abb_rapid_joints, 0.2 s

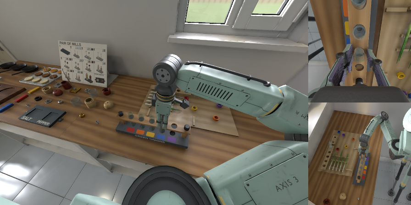R joints 64 107 -64 136 120 -95 -12, 511 51 108, 0 0 -100, 100 0 0, 34. Torso joints 618. Base. Camera 235 20 500, 68 18 -71, 25 -97 0
MoveAbsJ [63.5,106.7,-63.7,136.0,120.4,-95.3,-12.5], vmax, fine, tool0;
g_MoveTo 34.3;
Set_torso [617.9];
Set_base [0.0,0.0,0.0];

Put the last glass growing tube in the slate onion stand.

MoveAbsJ [63.4,107.6,-61.2,134.3,122.7,-97.0,-12.8], vmax, fine, tool0;
g_MoveTo 44.3;
Set_base [-0.1,0.0,0.0];
